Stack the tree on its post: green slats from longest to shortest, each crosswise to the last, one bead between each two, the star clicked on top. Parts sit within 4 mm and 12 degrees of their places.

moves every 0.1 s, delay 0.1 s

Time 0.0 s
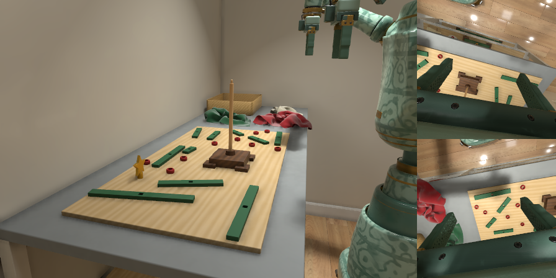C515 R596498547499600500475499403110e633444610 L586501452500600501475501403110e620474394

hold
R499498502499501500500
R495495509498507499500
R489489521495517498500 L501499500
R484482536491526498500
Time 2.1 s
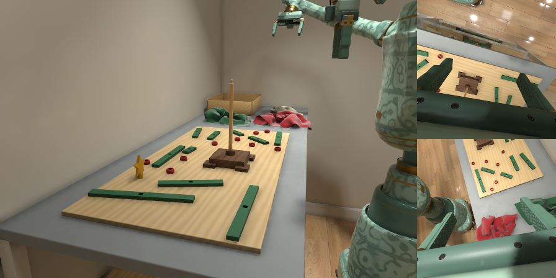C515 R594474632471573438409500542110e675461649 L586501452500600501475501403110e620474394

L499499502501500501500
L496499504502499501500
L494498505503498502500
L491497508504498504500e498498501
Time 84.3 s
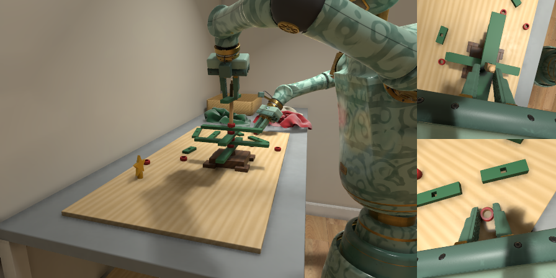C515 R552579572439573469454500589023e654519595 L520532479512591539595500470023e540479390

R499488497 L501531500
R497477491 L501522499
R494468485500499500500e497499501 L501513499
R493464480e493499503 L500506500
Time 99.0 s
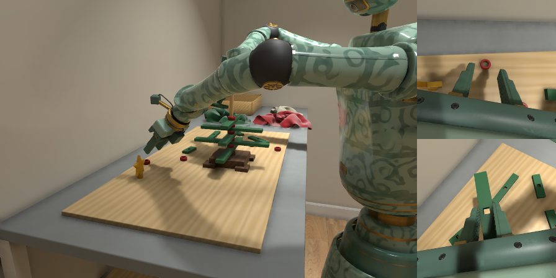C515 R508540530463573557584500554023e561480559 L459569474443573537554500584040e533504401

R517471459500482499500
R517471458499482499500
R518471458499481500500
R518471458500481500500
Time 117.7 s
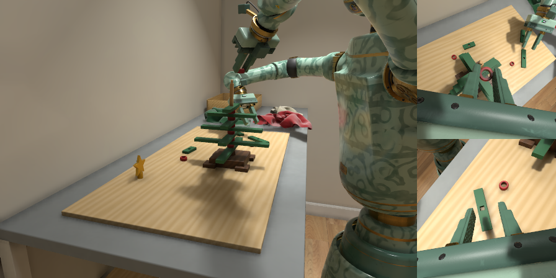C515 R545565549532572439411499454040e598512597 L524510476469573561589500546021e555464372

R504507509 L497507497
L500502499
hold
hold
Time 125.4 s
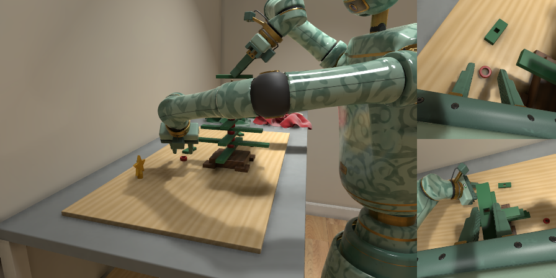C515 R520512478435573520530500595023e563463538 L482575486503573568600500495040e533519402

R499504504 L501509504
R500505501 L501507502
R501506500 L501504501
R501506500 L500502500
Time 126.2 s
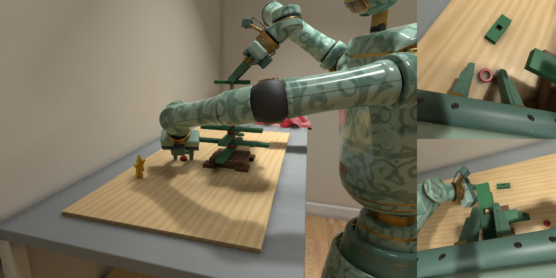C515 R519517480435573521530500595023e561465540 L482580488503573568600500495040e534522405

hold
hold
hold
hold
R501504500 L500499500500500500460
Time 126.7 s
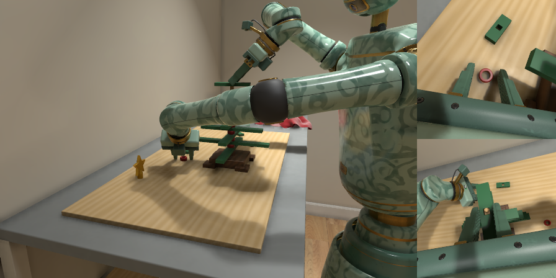C515 R519518480435573521530500595023e561466540 L482580488503573568600500496040e534522405

R501511500
R501520500
R501525500 L501500499
R501521500
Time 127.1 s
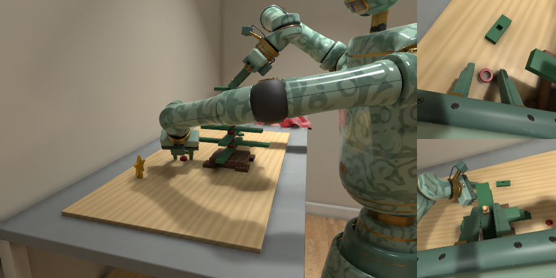C515 R519524480435573521530500595023e558470539 L482580488503573568600500496040e534522405

R502514499 L500499500
R502507500 L501494500
R501503500500500499517 L501488499
L501478495500499500500
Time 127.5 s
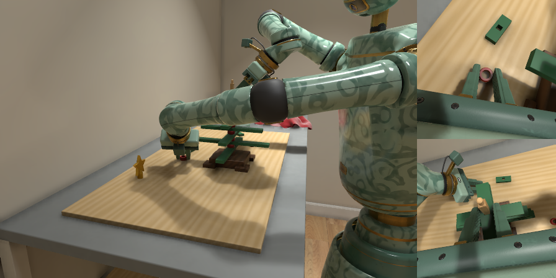C515 R519530480435573521530500595023e557472539 L482579488503573568600500495023e534521405

L502469493501497500500
L503463489501493500500
R502498499 L503460487500490500500e501468472
R506493498 L503458486500489500500e503465474
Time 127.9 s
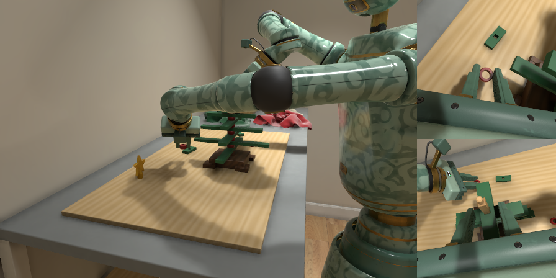C515 R519530480435573521530500595040e557472539 L483567485499573568600500501023e533514396

R512488497 L504460486500490500500
R516486497500497500500 L503459485500490500500
R518485498500493500500 L503459485500489499500
R515489509500489499500 L504460485500489500500
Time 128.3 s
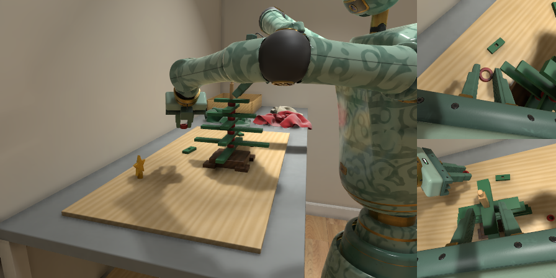C515 R523526479435573519528500596040e559469539 L484549478487573567598501518023e535499386

R510493521500485499500 L505460485500490500500
R505498528499483498500 L507460486500490500500
R502502529499482498500 L509460487500490500500
R501507529500482498500 L512461488500490500500
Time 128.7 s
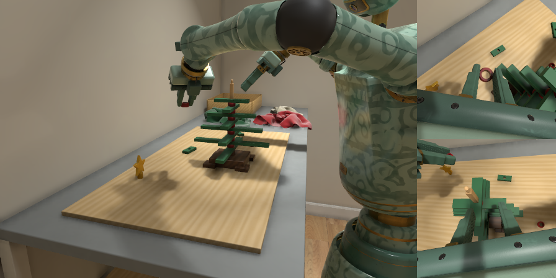C515 R528523486433574505507500600040e564470555 L486531472476573564594501534023e541486378

R500509527500482498500 L516463490500491499500e517473489
R500511527500482499500 L523466493e517474491
R501512527500482499500 L529472498500499500500
R501513527500482498500 L534480504
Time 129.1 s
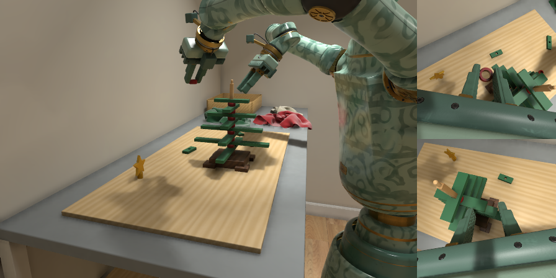C515 R528527500437576484476500597040e578485582 L495513467469573561589500546023e550472371

R501513527500482498500 L538488509
R501512527500482499500 L540495513
R500512527500482499500 L541500514
R500513527500482499500 L537503513
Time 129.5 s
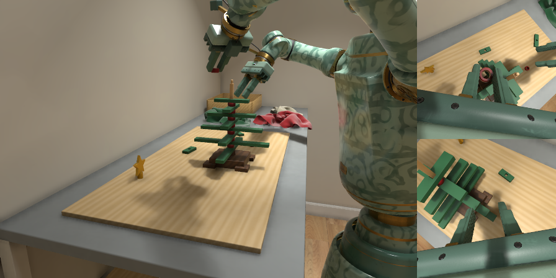C515 R528533513445577468450500586040e594496595 L511509471468573560589501546023e555466370

R501514527500482499500 L530505511
R501514527501482499500 L520507507e504493504
R500513527501482499500 L511507504e502496503
R500513526501482499500 L505504502e500499501
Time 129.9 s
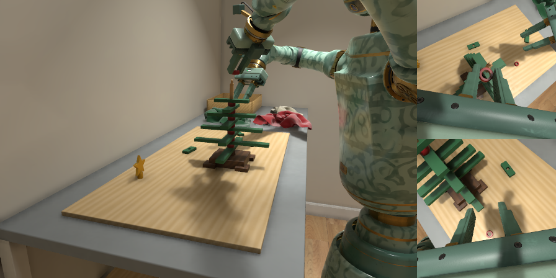C515 R528540525457578455428500569040e605503599 L523512475468573560589501546023e557463372

R501514526501481500500
R501515527502481500500
R501514527502482500500
R501514527502482500500
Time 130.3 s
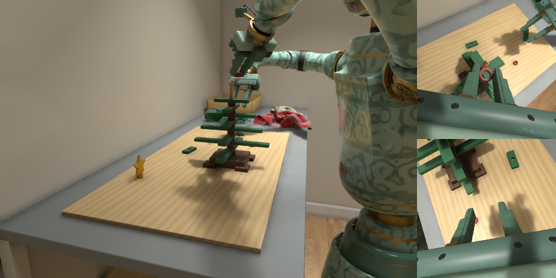C515 R528546537472580446411500546040e608505600 L523512475468573560589501546023e557463372

R501514527502481500500
R501515527501481499500
R501515527501482499500e489498497
R501515528502482500500
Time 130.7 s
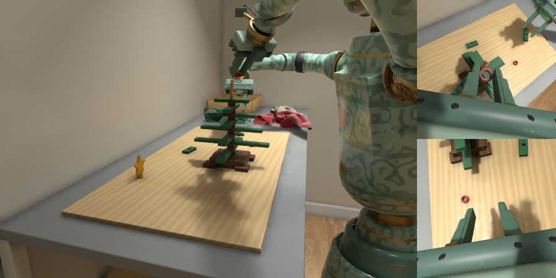C515 R529553549489581442402501520040e604506599 L523512475468573560589501546023e557462372

R501514528502481501500
R501515527502481500500
R501515527502482500500
R501515528502482501500
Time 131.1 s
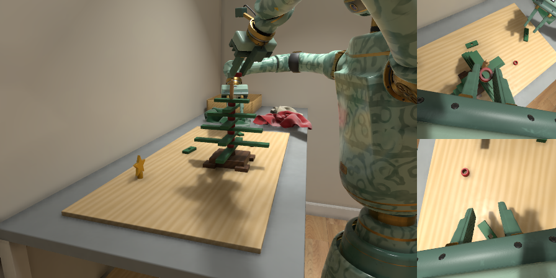C515 R529559562505582443400500492040e597506597 L523513475468573560589501546023e557462372

R501515528502481501500
R501515527503482500500
R501513525503483500500
R501510519502487500500
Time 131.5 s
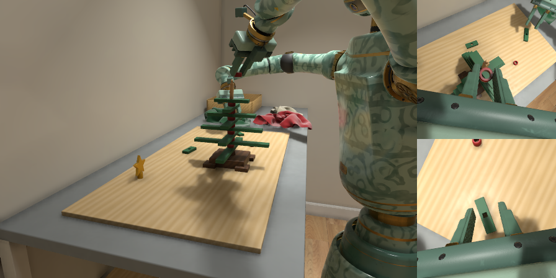C515 R529566574519583448406500465040e588506593 L523513475468573560589501546023e557462372

R501506512501492501500
R501503506501496501500 L501499499501500500500
hold
hold
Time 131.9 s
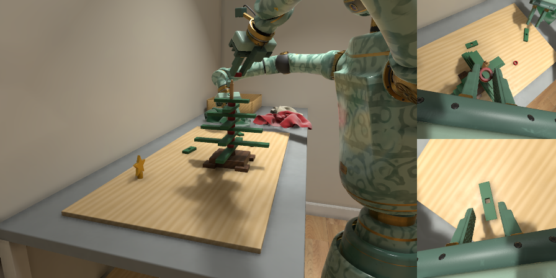C515 R530568578524584451410499455040e586507592 L523512475469573561589500546023e557463371

hold
R503505494 L498500505
R505511489500499500500 L495501510
R505514489 L494502513
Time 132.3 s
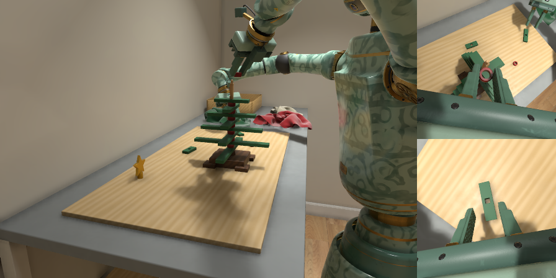C515 R530570576524584451411500455040e587508592 L523513476469573561589500546023e555463374

R505514490 L493503514
R504513493 L495504511500500500500
R503512495 L497504506
R502509496500500500500 L499505502
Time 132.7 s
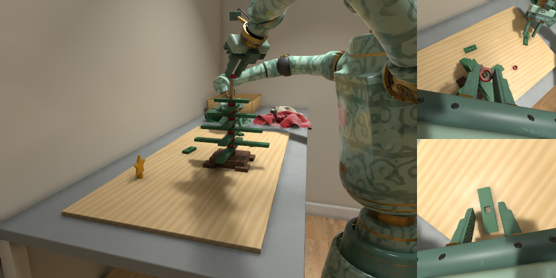C515 R532576573525584451411500455040e588510593 L520514481469573561589500546023e553463378

R501507498 L500507500
R501504499 L501506500
R501502500 L501505500
R501501500 L501505500
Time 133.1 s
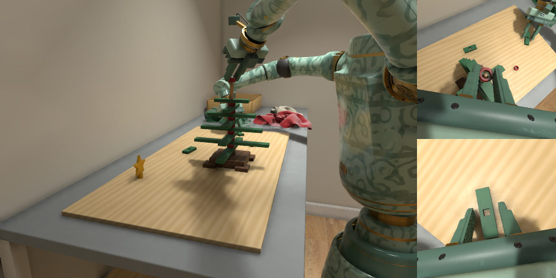C515 R532579572525584452411500455040e588511593 L520517482469573561589500546023e552464379

L501504499
L500504499
L500503500
L501502500
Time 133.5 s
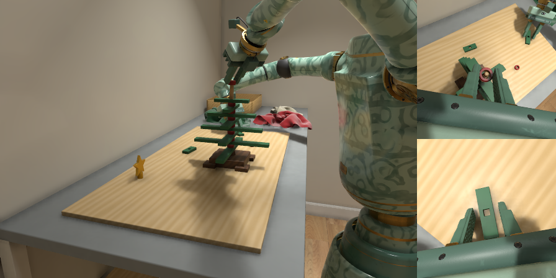C515 R532580572525584451411500455040e588512593 L520519482469573561589500546023e552464379

hold
hold
hold
R500499500500500500460 L501503500
L501508500
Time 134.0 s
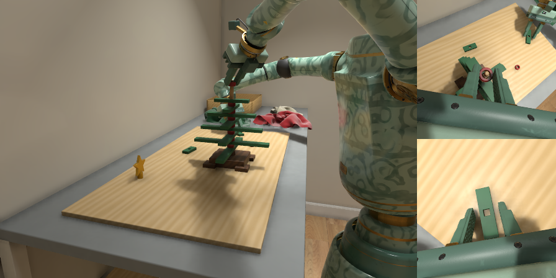C515 R532580572525584451411500455040e587512593 L520520482469573561589500546023e551465379

L500515500e498501503
R501500500 L500520500
L501517500
R500499500 L501512499
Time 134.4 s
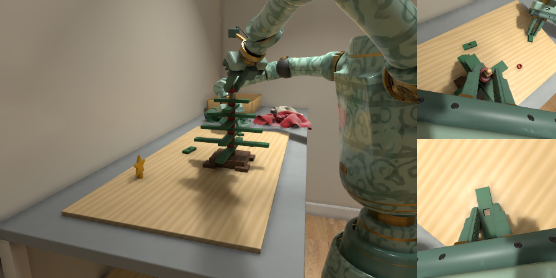C515 R532580572525584451411500455023e587512593 L520526482469573561589500546023e550465380

R500495499 L501505499
R500488496 L501502500500500500517
R500480489e501487501
R500473482e504486502
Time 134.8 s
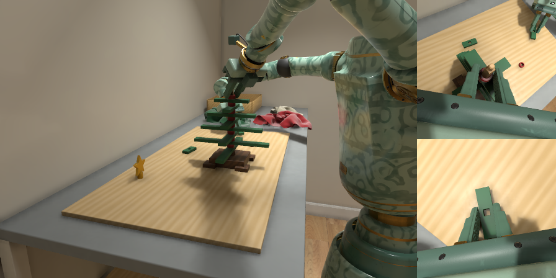C515 R532576571525584451411500455023e588509593 L520529482469573561589500546039e549467381

R499468476
R499467472 L501498499
R499467470 L503493495
R499467468 L506489490
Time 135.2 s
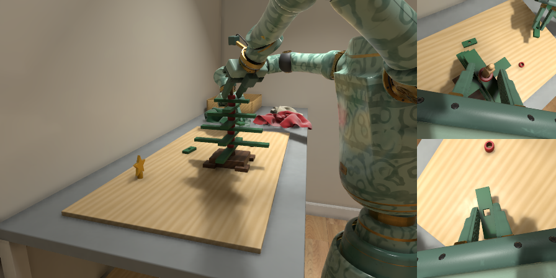C515 R531564561525584452411500455023e589505594 L520529482469573561589500546040e549467381

R499468468 L512485484
R499468467 L519484479
R499469467 L531488479
R499470467500501500500 L540494482e520490481
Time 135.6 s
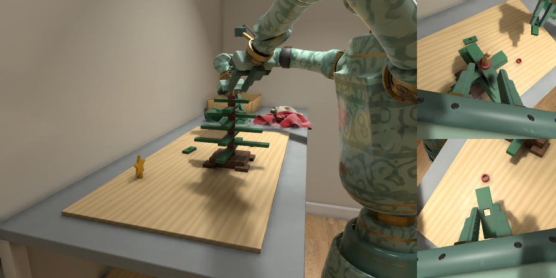C515 R531548545525584452411500455023e586499591 L526523474468573561589500546040e556464370

R499470467500506500500 L541501491e515489492
R498470466499510500500 L537509501e504492505
R497471466499513500500 L528520515e490495523
R497471467499514500500 L519529527e477501540
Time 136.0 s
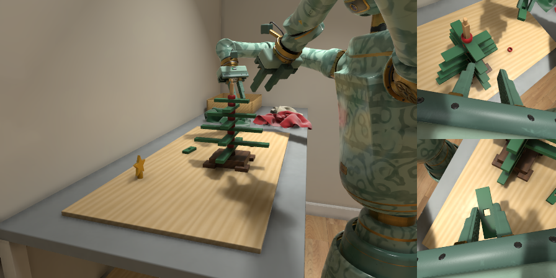C515 R530535530520584450407500464023e584495589 L543525472468573561589501546040e558460372

R497471467499515500500 L512533534e471508548
R498471465500515500500 L508533536e471515551
R498471464500515501500 L505533537e474520552
R497472464500515501500 L503533537e478523550
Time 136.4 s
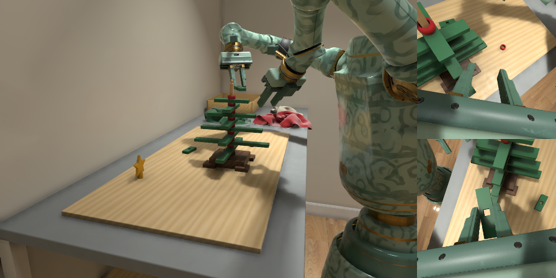C515 R529522515508584447401501486023e581490586 L548539486469573560589500546040e546466395

R497473464499515500500 L501533538e482526548
R497476464499515500500 L500532538e486527544
R498480463500515501500e490483484 L499532537e490529543
R498485462500514501500e489482482 L498532537e493530541
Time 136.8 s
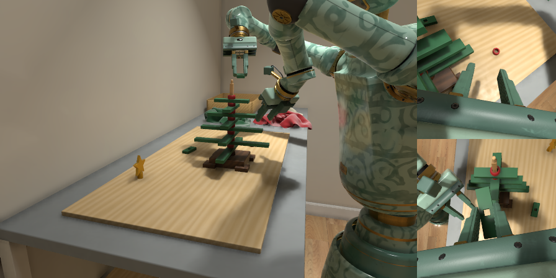C515 R527511499495584446400500509023e576483579 L548554503469573560589500546040e540478416

R498494465499512500500 L498531536e497529537
R498502469499511500500 L498528532e500526532
R498507479500509500500 L498521524
R499508489500505501500 L498512515
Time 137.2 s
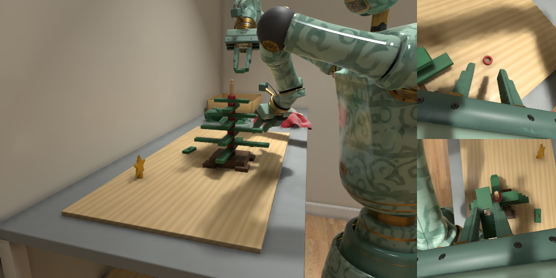C515 R526509485487584447403501525023e572479573 L548566517469573560589500546040e540487428

R501505496 L499506507
R501502500500501500500
hold
R500500500500500500500
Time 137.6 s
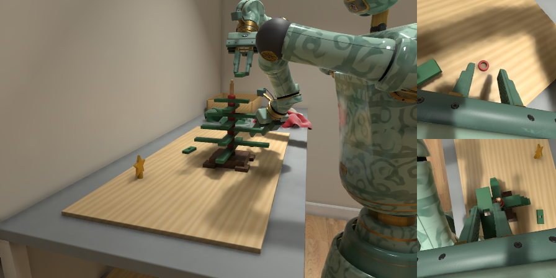C515 R526512483484584448405500530023e571479572 L547569521469573561589500546040e540491432

L499500501
R496500498 L496504505
R490501496 L494509509
R486502494 L493513510
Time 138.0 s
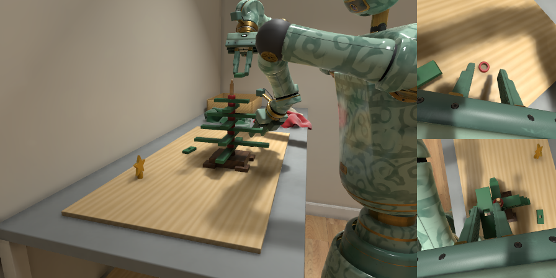C515 R525512482484584448405500530023e570480572 L546570522469573561589500546040e540492432

R486502494 L494513509
R490502495 L496512507
R494503497 L498511505
R498505499 L499509503
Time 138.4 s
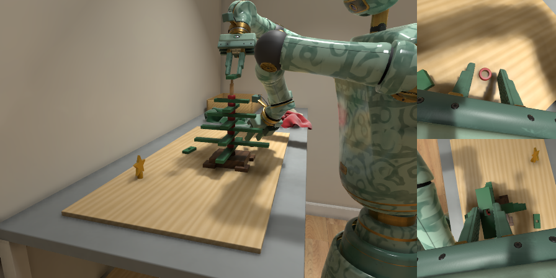C515 R519513480484584448405500530023e567480568 L543576527469573560589500546040e540498435

R500506500 L499507501e501503503
R501506500 L500504500e501501503
R501505500 L500502500
R500505500
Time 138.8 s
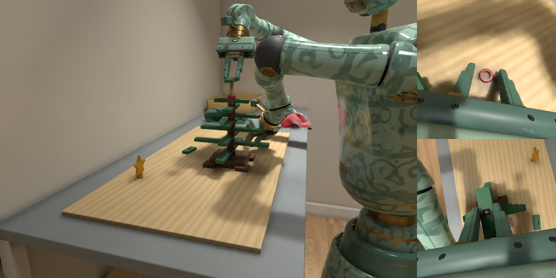C515 R519516480484584448405500530023e566482568 L543580527469573561589500546040e541500437

R500504500
R501504500 L501500500
R500505500
hold
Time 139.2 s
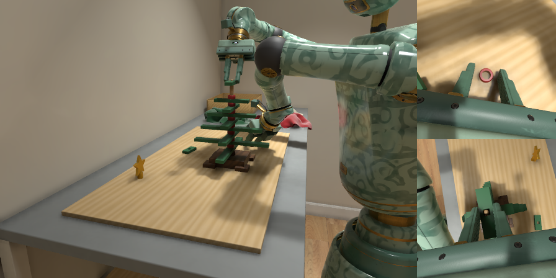C515 R519518480484584448405500530023e566483569 L543580527469573561589500546040e541500437

R501500500
hold
hold
R501506500 L500499500500501500460
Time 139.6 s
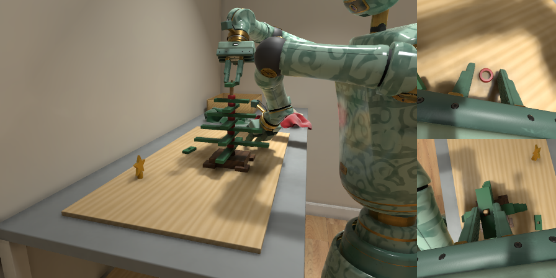C515 R519518480484584448405500530023e566483569 L543580527469573561589500546040e541500437

R501512500
R500514500
R501513500
R501509500
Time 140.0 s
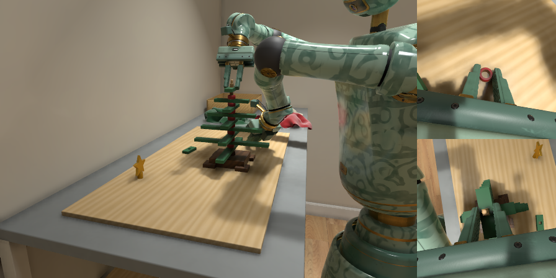C515 R518523480484584448405500530023e565486570 L543580528469573561589500546021e540500436

R500503500500501500517
hold
hold
hold
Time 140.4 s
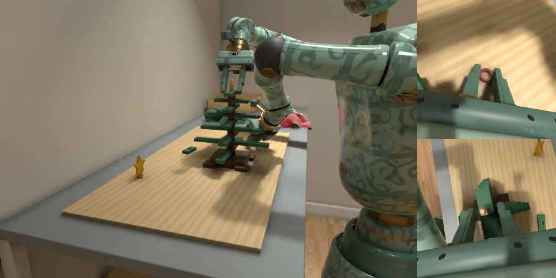C515 R518525480483584448405500531040e565486570 L543580528469573561589500546021e540500436

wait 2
R501499500
R502495503
R503490509 L501499500
R504485517 L501493499
R503484523499500501500 L499483497
